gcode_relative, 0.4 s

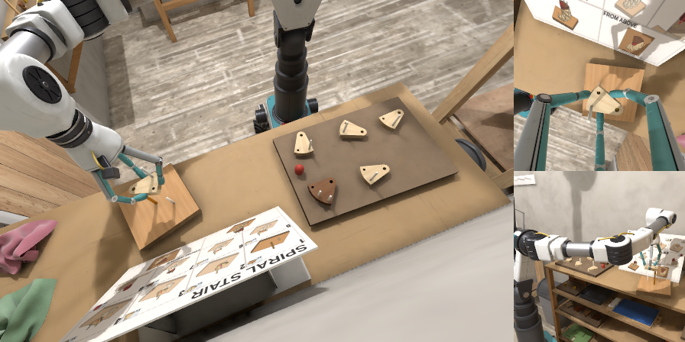R 574 -487 138, 4 7 -100, 5 -100 -7, 42, tips 0 -26 198, 23 15 199, -24 16 199. Base. Camera 828 -222 621, -44 -2 -90, 16 98 -10

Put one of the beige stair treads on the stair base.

G91 G1 X1.2 Y0.8 Z-7.2 A-2.1 B1.8 C0.3 S26.6
M100 (middle) 1.2 -0.8 -1.0
